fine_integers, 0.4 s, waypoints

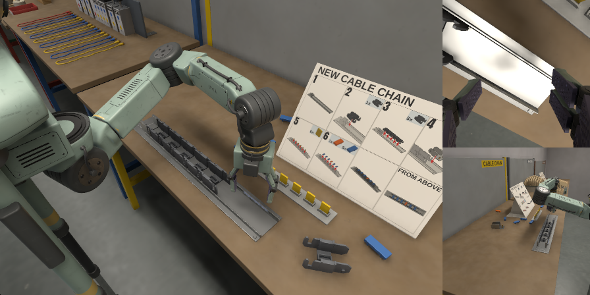R 529 -283 81, 0 0 -100, 54 -84 -1, 80. Base. Camera 182 -585 643, 47 57 -67, 75 -67 -4
52865,-28283,8115,-30080,-8907,41,8041,0,0,0

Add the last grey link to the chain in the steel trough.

53632,-36872,8041,-31395,478,-119,8042,18,-24,0
